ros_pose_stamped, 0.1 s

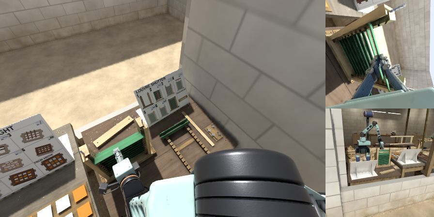R 520 315 327, 86 -1 -50, 50 0 86, 4. Base. Camera 225 285 948, 50 -34 -79, -55 -83 1
pose: {position: {x: 0.5200, y: 0.3147, z: 0.3267}, orientation: {x: 0.616, y: 0.610, z: 0.351, w: 0.354}}
gripper: {position: 0.0040}
base: {forward: 0.0000, left: 0.0000, turn_left: 0.000}

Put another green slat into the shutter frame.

pose: {position: {x: 0.5343, y: 0.3140, z: 0.3177}, orientation: {x: 0.616, y: 0.611, z: 0.351, w: 0.353}}
gripper: {position: 0.0000}
base: {forward: -0.0001, left: 0.0000, turn_left: 0.000}
